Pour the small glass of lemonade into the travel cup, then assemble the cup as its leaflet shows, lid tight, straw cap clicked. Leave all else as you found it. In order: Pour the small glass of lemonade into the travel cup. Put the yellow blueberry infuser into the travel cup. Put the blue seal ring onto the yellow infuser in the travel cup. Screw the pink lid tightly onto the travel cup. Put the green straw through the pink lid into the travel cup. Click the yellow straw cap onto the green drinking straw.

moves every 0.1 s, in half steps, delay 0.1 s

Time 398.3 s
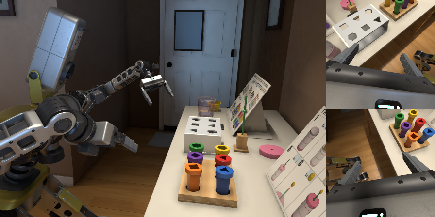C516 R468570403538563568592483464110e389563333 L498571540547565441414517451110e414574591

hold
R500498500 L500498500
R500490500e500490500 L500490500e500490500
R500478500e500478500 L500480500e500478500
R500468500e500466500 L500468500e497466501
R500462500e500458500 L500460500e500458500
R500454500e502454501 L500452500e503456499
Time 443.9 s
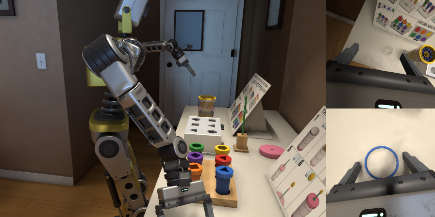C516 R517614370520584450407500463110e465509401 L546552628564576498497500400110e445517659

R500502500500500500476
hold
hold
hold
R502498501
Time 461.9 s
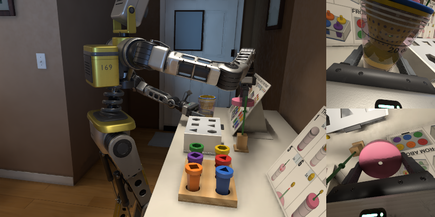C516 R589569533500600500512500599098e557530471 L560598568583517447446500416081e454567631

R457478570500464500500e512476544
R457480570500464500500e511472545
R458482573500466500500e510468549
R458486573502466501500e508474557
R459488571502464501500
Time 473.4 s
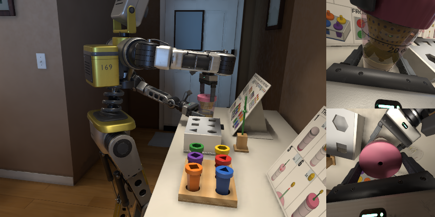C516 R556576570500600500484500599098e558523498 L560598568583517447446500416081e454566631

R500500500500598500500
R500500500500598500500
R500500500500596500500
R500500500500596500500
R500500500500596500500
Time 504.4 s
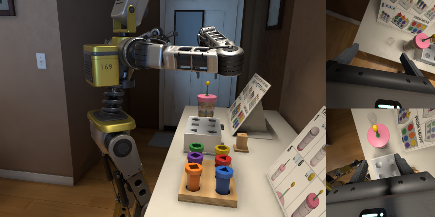C516 R550543543512588546597499477070e551516449 L524534637564577496494500400110e425521656

R496498489
R499500497
hold
R500500500500500500500
hold
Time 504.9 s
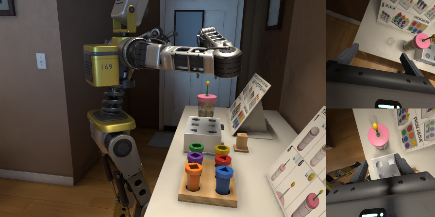C516 R550543542512587548597500477070e549516447 L524534637564577496494500400110e425521656

hold
hold
hold
hold
hold
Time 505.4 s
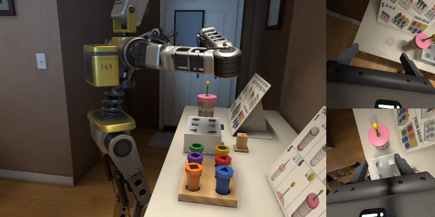C516 R550543542512587548597500477070e549516447 L524534637564577496494500400110e425521656

hold
hold
hold
hold
hold
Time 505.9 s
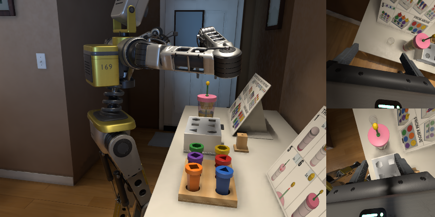C516 R550543542512587548597500477070e549516447 L524534637564577496494500400110e425521656

hold
hold
hold
hold
hold
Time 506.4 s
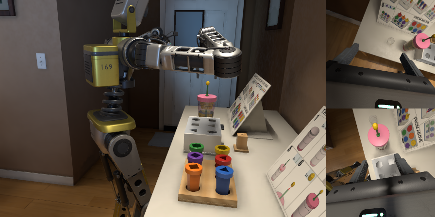C516 R550543542512587548597500477070e549516447 L524534637564577496494500400110e425521656

done
